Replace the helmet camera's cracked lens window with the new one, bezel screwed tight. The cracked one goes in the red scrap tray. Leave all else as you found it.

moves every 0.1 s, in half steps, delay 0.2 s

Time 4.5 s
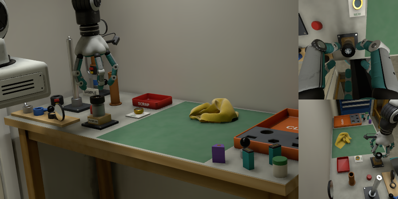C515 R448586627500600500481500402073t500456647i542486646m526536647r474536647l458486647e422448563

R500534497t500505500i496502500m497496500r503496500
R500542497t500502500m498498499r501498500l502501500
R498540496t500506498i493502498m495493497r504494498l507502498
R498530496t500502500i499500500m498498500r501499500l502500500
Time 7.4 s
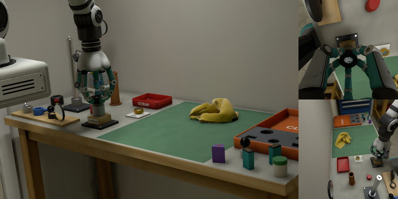C515 R448598627500600501599500484040t500472647i527492646m517523646r484522646l475492646e424453570

R500496497500390500500
R500496497500390500500i482503492r512486492l516505493
R500496497500390500500
R498496496501392498500
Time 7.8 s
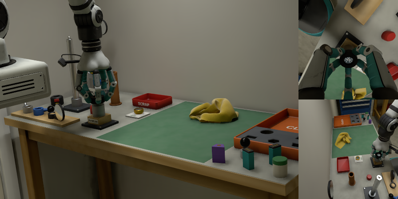C515 R448598627500600500580500560040t500472646i527492646m517523646r484523646l474492646e425453570

R498496496501392498500
R498496496500392500500
R498496496500390500500
R498496496500390500500
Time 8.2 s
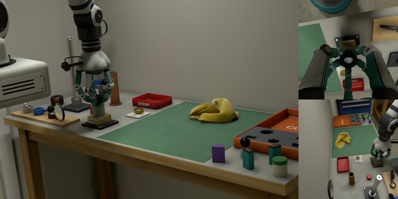C515 R448598627500600501513499599040t500473646i526492646m516523646r484523646l474492646e424453570

R498496496500392500500
R498496496500392500500
R498496496500392500500
R498496496500392500500
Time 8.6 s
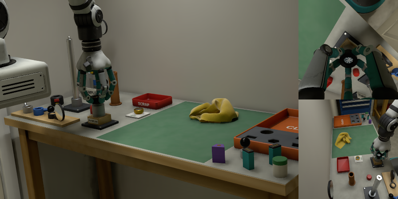C515 R449598627500600501438499578040t500472647i526492646m516523646r483523646l474492646e425453570

R497496495500392500500
R497496495500392500500t500512495i485502493m491487493r511489493l514504493
R497496495500390500500t500505498i494501498m496495498r505495498l506502498
R498496493500390500500t500500499i500501500m500501500r500501500l500501500
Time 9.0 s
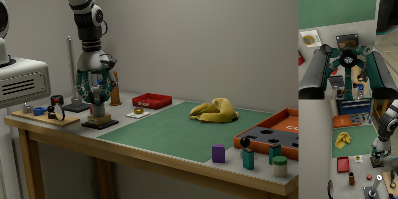C515 R449598627500600501401500511040t500472647i526492646m516523646r483523646l474492646e425453570

R500496494500392500500t500500499i501500500l499500500
R498496496500392500500t500500499m501501500r500501500
R498498496500420500500i501500500m501501500r500501500l500501500
R500498497501462498500t500499500i502499500m502502500r499502500l498500500
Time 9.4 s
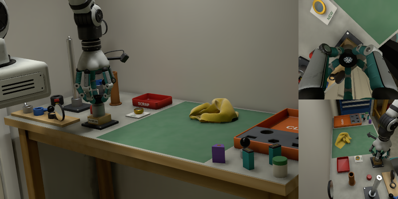C515 R448597627500600500423500436044t500470647i528491647m517524646r482524647l472490647e424453570

R500498497t500495500i505498499m504505500r497505500l494499499
Rt500491500i507497500m505506500r496506500l491498499
Rt500494500l493498500
R500498497500504500500l497499501
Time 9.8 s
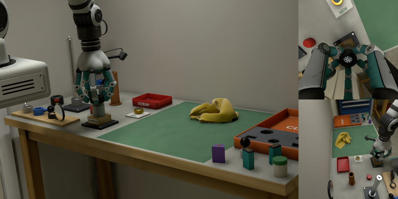C515 R448597627500600501443501418050t500467647i531490646m519527646r481526647l469490646e424453570

R500498497500536500500l499499500
R500498497500578500500
R500498497500602500500
R500498497500608500500
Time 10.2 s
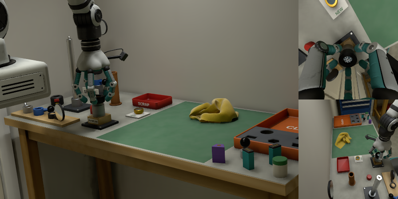C515 R448597627500600500429500430060t500462647i536489647m522531646r478530647l464488647e424453570

R500498497502608501500
R500498497502608501500
R500498497500608500500
R500498497500608500500
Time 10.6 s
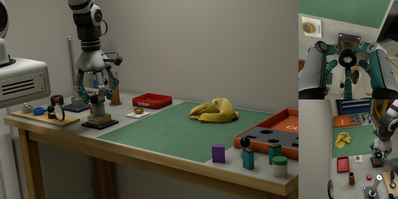C515 R448597627500600501400500501060t500462647i536489647m522531646r478530647l464488646e424453570

R500498497500608500500
R500498497502608501500
R500498497502608501500
R500498497499608502500
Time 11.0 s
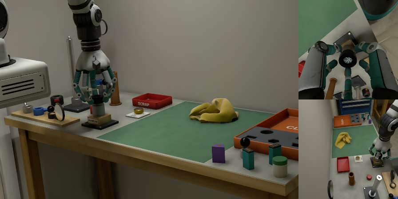C515 R448597627500600500431500572060t500462647i536489647m522531646r478530647l464488646e424453570

R500498497499608502500
R501498498500608500500
R501498498500608500500
R500496497500608500500
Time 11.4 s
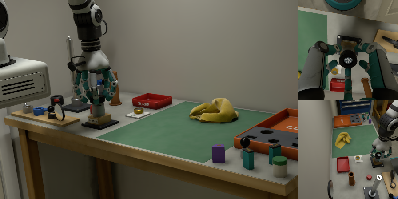C515 R448598627500600500503500600060t500462647i536489647m522531646r478530647l464488646e424453570

R500498497500608500500
R500498497502608501500
R500498497502608501500
R500496497500608500500
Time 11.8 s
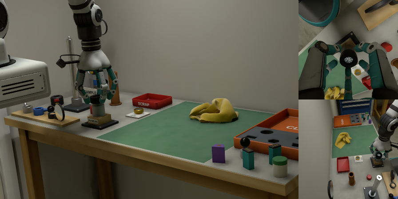C515 R448597627500600500574500568060t500462647i536489647m522531646r478530647l464488646e424453570

R500498497500608500500
R500498497500608500500
R500498497500610500500
R500498497500610500500
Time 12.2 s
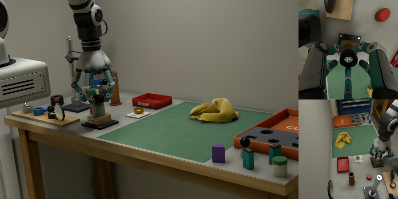C515 R448597627500600500600500495060t500462647i536489647m522531646r478530647l464488646e424453570

R500498497500608500500
R500498497500608500500
R500498497500608500500
R500498497500608500500t500504500i497501500m498498500r503496500l503501500
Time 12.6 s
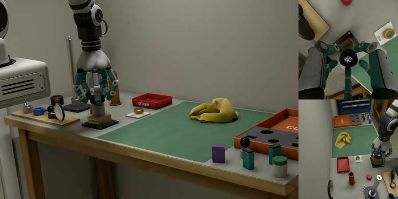C515 R448597627500600500566500424060t500462647i536489647m522531646r478530647l464488646e424453570

R500498497500608500500t500507500i493502500m496495500r505494500l506502500
R500498497501588498500t500510500i490503500m494492500r507491500l509503500
R500498497501546498500t500505500i495501500m494491500r504495499l510503500
Rt500505500i495502500m498496500r503496499l504502500
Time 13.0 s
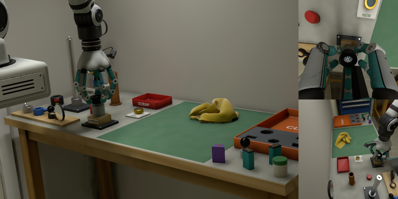C515 R448597627500600500493500400051t500467647i532490647m520528646r481526647l467489646e424453570

R500498497t500500499i499500499m498496500r501499499l504502500
Rt500506498i493502497m497497498r504494497l504501498
R500498497500480500500t500510496i488504495m493491495r507489495l510503495
R500498497500438500500t500513495i484505493m491488493r510485492l514504493
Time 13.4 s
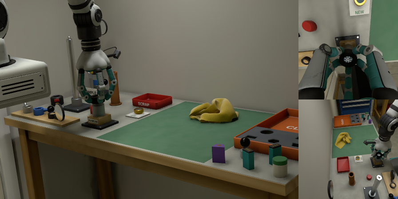C515 R448597627500600500481500402043t500469647i528491647m517523647r483524647l473491647e424453570

R500498497500406500500
R500496497500394500500l513505494
R500496497500392500500
R500496497500392500500i485503493r511487493
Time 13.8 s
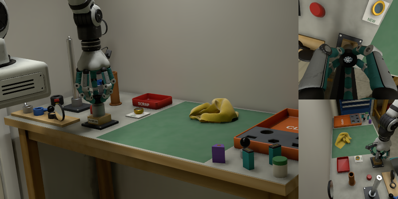C515 R448597627500600500530500404040t500471647i527492646m516523646r484522646l474491646e424453570

R500498497500392500500
R500498497500390500500
R498496496500390500500
R497496497500392500500
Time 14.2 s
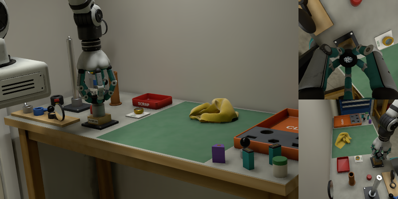C515 R448597627500600500589500454040t500471647i527492646m516523646r484522647l474491646e424453570

R497498497500392500500
R498496496500392500500
R498496496500392500500
R498498496500392500500
